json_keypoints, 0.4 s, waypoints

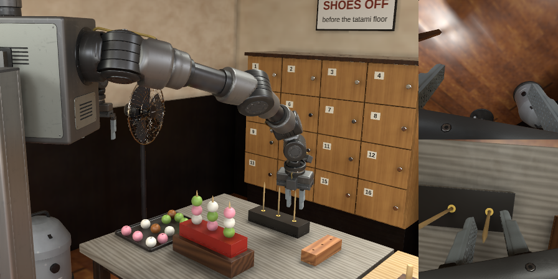R 530 -684 102, 20 -6 -98, -31 -95 0, 32. L 650 44 277, 0 0 -100, 0 100 0, 110. Camera -961 -617 658, 96 14 -23, 15 -99 1
{"right": {"points": [506.7, -676.4, 219.2, 538.4, -658.9, 101.9, 522.2, -708.4, 101.7]}, "left": {"points": [650.5, 44.1, 396.5, 650.5, 109.1, 276.5, 650.4, -20.9, 276.5]}}

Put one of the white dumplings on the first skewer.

{"right": {"points": [465.3, -645.4, 245.2, 501.6, -623.8, 128.2, 479.5, -685.1, 128.2]}, "left": {"points": [650.4, 44.3, 396.6, 650.2, 109.3, 276.6, 650.3, -20.7, 276.6]}}
